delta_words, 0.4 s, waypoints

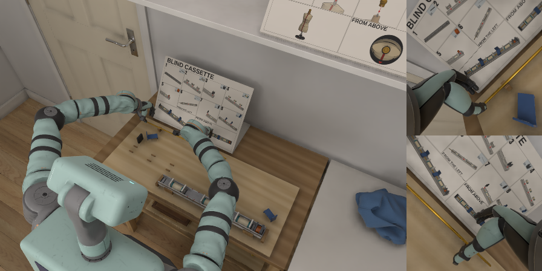R 0 1056 809, 0 100 0, 50 0 87, 81, tips 13 -9 104, 18 88 105, 3 81 106. L -244 1061 949, 0 100 0, -50 0 -86, 30, tips 13 -18 104, 18 -60 105, 3 -61 105. Base. Camera 1128, 0 78 62, 100 0 0

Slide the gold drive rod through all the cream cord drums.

R down 3 close 10t500507501i500489500m500495500 L tipaway 0 close 6t500495500i500502500m500502500 B500500500
